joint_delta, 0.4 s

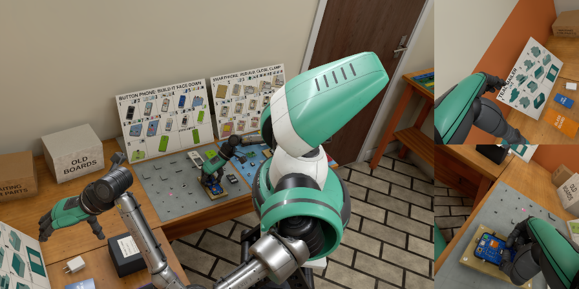R joints -48 38 22 108 -97 46 126, 233 -370 838, -4 12 -99, 87 49 2, 0, tips 17 37 106, 18 57 108, 6 44 75, -10 40 66, -21 39 60. L joints 63 41 -23 99 48 -106 25, 530 276 1293, 0 0 -100, -100 0 0, 96, tips 15 12 123, 21 -106 124, 4 -106 125, -13 -107 122, -28 -104 102. Torso joints 407. Base. Camera 237 854 2098, 0 -76 -64, -99 -9 11

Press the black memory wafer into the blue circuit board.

R500499499499500499498501t499499501i501501500m500500500r500500500l500500500 B500500500
